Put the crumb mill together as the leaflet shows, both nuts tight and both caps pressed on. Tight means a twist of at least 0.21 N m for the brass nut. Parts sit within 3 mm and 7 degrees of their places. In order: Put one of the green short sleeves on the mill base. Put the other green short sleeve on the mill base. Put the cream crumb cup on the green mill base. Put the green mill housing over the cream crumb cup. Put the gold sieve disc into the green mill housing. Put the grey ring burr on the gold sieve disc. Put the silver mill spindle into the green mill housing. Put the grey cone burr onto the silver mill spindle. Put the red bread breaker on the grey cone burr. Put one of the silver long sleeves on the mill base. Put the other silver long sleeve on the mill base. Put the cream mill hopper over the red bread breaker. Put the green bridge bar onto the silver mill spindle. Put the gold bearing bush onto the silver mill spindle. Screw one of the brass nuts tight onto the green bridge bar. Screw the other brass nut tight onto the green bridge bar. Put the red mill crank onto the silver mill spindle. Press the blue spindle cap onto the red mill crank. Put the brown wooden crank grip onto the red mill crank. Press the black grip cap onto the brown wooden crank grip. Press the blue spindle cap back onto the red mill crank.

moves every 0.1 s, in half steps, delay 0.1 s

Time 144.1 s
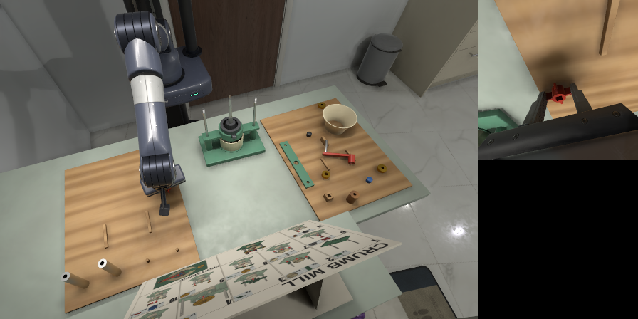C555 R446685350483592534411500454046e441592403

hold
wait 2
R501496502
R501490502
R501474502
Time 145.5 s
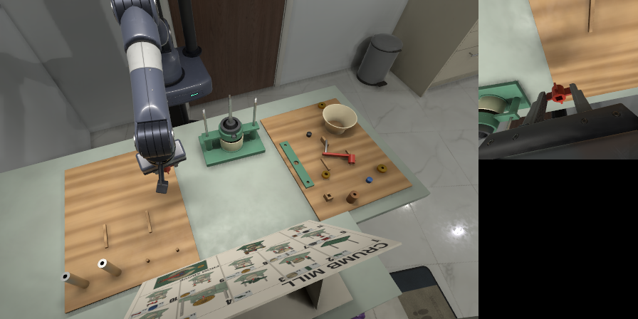C555 R452659355484594531410500456045e441577414

R534424534496504498500
R536424532496504498500
R536424532495504497500
R539424533495504497500
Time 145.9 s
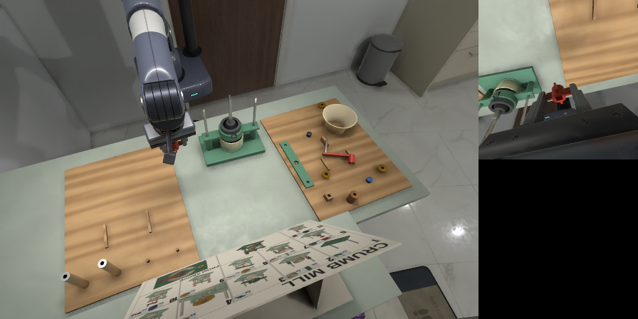C555 R459645361486595528409499459045e442570422

R539426533495504497500
R539428533497504497500
R537434534497504497500
R541454538499504498500
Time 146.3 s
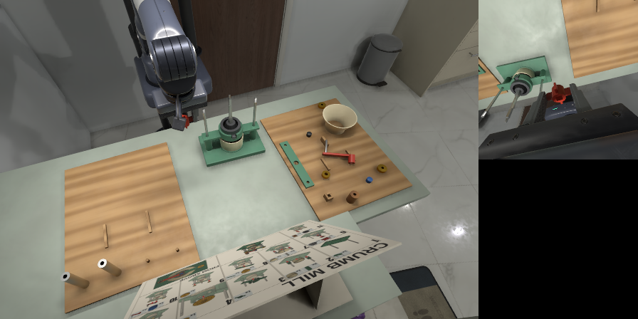C555 R468629368489596525408500461045e444563431

R544476544503504500500
R545490546507506502500
R548494546508506501500
R548496546507506499500
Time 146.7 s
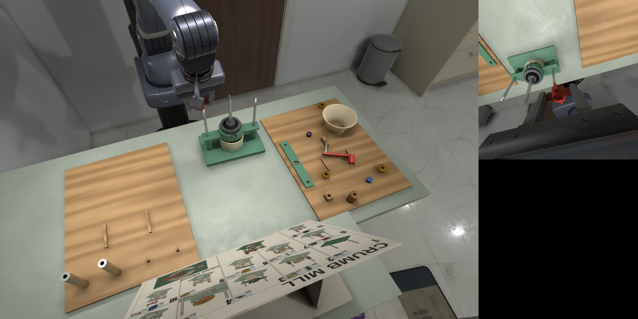C555 R478624377490595528406500465045e446561436

R546496547506506500500
R548496549507504502500
R548496546507504502500
R542500540506504500500
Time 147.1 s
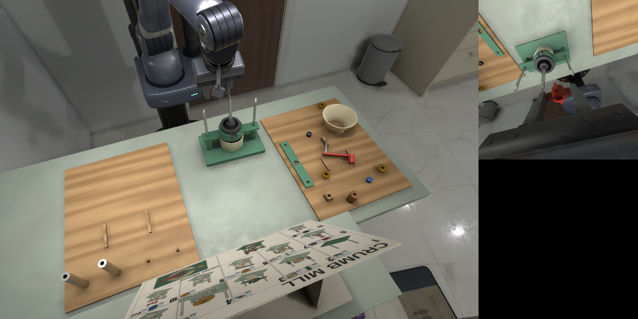C555 R490623389489594533405500469045e451560440

R534502534504504502500
R521508521
R508514509
R500512503502500499500
